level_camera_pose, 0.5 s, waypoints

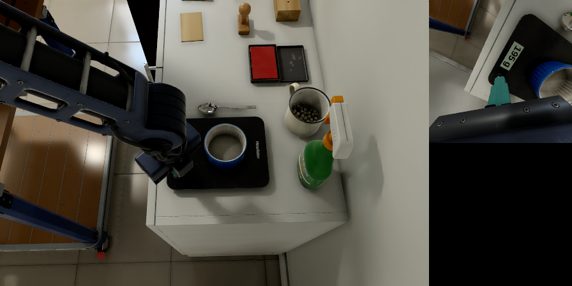R -87 625 216, 0 100 0, 72 0 69, 0. Camera 679, -1 92 40, 100 2 0
R478656304500600500572500569000

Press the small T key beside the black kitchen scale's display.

R478663304500600500572500569000
